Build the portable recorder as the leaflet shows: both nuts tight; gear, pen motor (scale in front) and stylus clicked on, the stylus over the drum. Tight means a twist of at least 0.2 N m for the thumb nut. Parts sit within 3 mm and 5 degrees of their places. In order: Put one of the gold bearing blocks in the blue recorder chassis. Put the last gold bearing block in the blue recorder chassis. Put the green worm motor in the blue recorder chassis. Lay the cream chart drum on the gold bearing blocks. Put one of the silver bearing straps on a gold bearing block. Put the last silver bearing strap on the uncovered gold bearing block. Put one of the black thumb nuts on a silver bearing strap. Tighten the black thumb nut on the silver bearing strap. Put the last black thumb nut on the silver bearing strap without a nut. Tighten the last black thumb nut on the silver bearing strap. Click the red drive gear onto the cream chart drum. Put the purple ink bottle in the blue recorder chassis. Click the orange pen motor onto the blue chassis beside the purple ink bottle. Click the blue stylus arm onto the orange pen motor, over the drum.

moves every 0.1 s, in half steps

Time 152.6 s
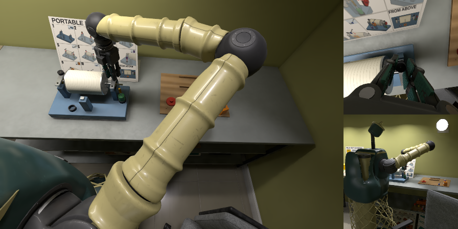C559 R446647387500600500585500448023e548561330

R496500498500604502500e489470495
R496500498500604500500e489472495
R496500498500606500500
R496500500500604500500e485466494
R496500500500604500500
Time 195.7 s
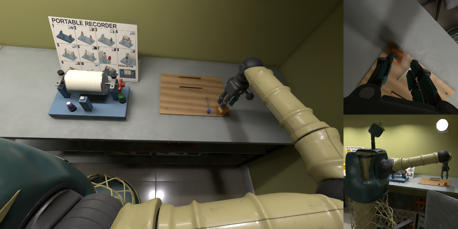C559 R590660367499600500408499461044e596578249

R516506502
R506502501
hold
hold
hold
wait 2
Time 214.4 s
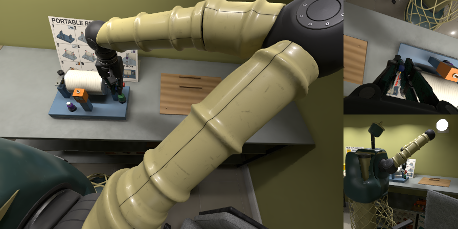C559 R454635358501600500400501499014e553531302

R376464495e410460555
R378472493e408466552
R378478493e406470552
R392494494e412480551
R408508496e423490546
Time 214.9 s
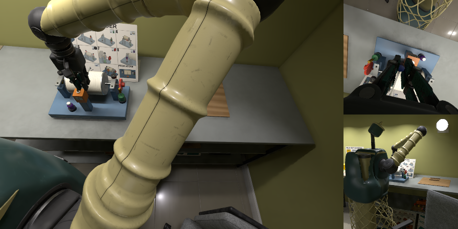C559 R426630356501600500400501498014e527521317

R438518497
R464520498
R484516500
R494508501
hold
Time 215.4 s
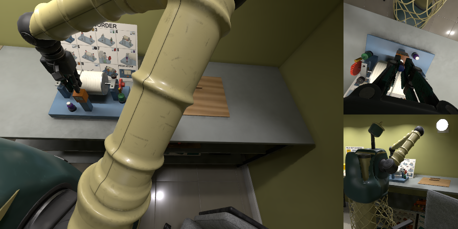C559 R416634355500600500400500498014e518521322

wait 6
R500500498
hold
hold
R500500500
hold
hold
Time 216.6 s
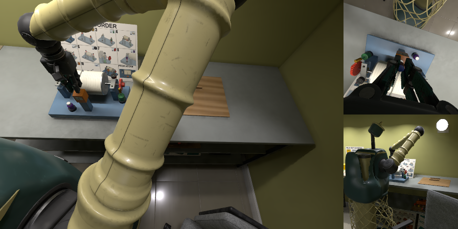C559 R417634355500600500400500498014e518521322

R500504500500496500500
R500508500500494500500
R500510498
R500510498500498500500
R498510500
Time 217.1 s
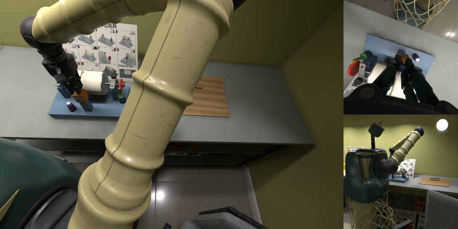C559 R417636355500600500400500495014e518522323

R498510502
R500512500
R500510500e501508508
R500508500
R500508500
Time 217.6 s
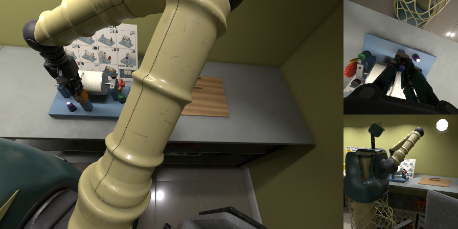C559 R417638355500600500400500495014e518523325

R500508500
hold
hold
R500504500
R500502500
R500500500
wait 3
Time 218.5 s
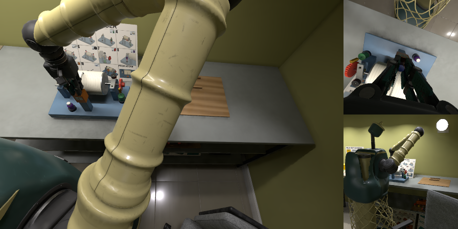C559 R417638355500600501400500495014e517523324

hold
R500500500498500500540
R500500500498500500540
R500500500500500500540
R500500500500500500532
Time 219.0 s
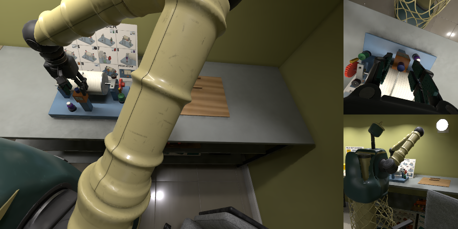C559 R417638355500600500400500495052e517523324

hold
hold
R498498500
R498494500
R501484492
R502468482e514490481
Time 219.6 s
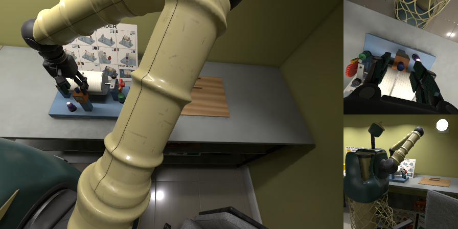C559 R417637354500600500400500495060e518522323

R500452466
R500442448
R501442436e519470454
R501448436
R502460448
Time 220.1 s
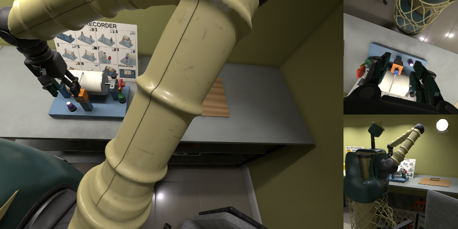C559 R417623341500600501400500495060e522514312

R500474464
R498484478
R499492490
R500498496
hold
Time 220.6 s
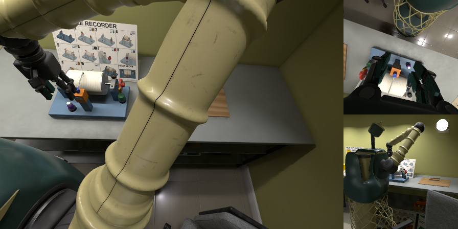C559 R417618335500600500400500495060e523512308

hold
hold
hold
hold
hold
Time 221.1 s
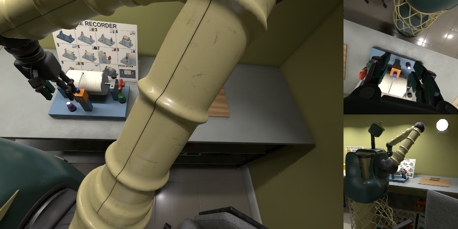C559 R417619335500600500400500495060e523512308

hold
hold
hold
hold
hold
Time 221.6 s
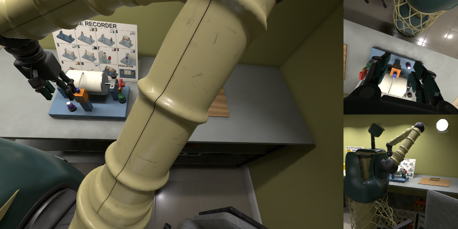C559 R417619335500600500400500495060e523512308

done
